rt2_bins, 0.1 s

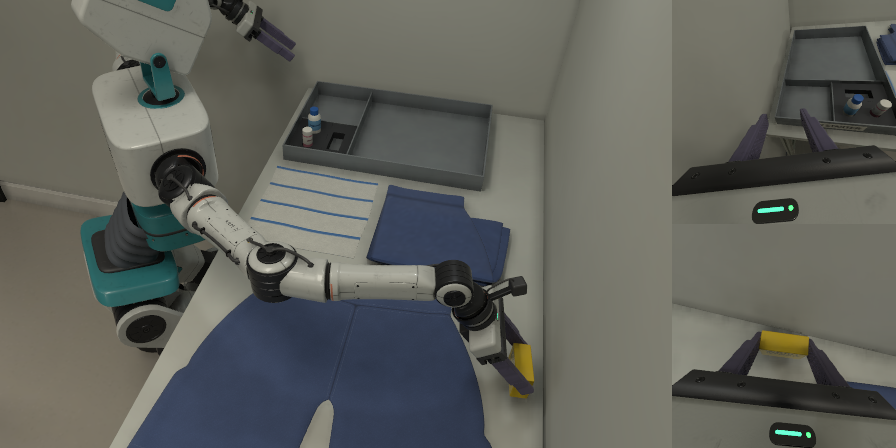R 500 -797 63, 50 -34 -80, -56 -83 0, 78. L 499 317 172, 70 -32 -64, -43 -90 -1, 60. Base. Camera -79 -1203 1009, 31 65 -69, 90 -43 1

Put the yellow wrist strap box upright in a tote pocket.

0 129 135 140 128 128 128 108 128 128 128 128 128 128 136 128 128 128
